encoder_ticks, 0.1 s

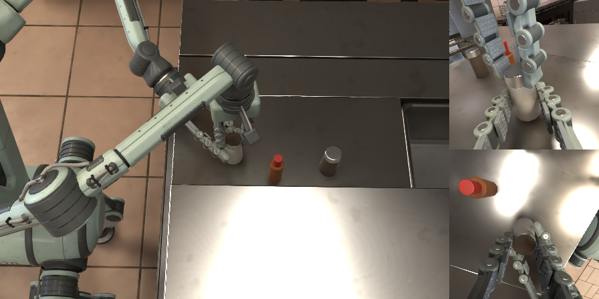R joints 127 3 -118 53 -46 95 123, 619 2 92, 0 0 -100, -98 -17 0, 32. L joints 108 51 -106 123 -149 29 74, 612 6 45, 71 -64 -29, -67 -74 0, 35. Torso joints 243. Camera 616 -558 1182, -1 44 -90, 100 2 0
3497,2083,703,2655,1528,3129,3444,32,3277,2625,846,3447,348,2382,2891,35,243

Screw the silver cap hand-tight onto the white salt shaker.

3498,2082,703,2653,1529,3130,3449,54,3274,2623,849,3450,344,2393,2897,25,243
